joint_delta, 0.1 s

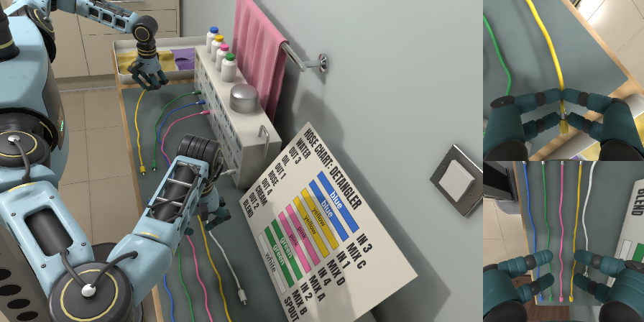R joints 77 76 -79 131 86 -91 55, 363 -261 907, 0 0 -100, 100 0 0, 24, tips 19 -20 109, 19 20 109, -19 20 109, -19 -20 109. L joints 30 90 -46 116 83 -75 -23, 372 405 832, 0 0 -100, -65 76 0, 0, tips 19 5 110, 19 -9 110, -19 -12 109, -19 13 109. Torso joints 655. Base. Camera 224 -723 1590, 31 65 -69, 93 -34 10

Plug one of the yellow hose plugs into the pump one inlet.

Rt500500500i500501499m500500500r500499499 L506468507474487479379500t500496497i500506496m500504498r500496498 B500500500
